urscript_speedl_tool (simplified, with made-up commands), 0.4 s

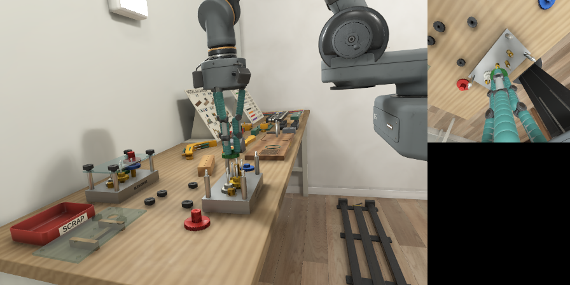R 27 141 649, 1 100 -1, 41 1 91, 15. Base. Camera 1062, -2 19 98, 100 8 0

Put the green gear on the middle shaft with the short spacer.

speedl(in_tool([0.000, 0.000, 0.020, 0.00, -0.01, 0.05]), a=5)
rq_move(255)
set_base([0.000, 0.000, 0.000])
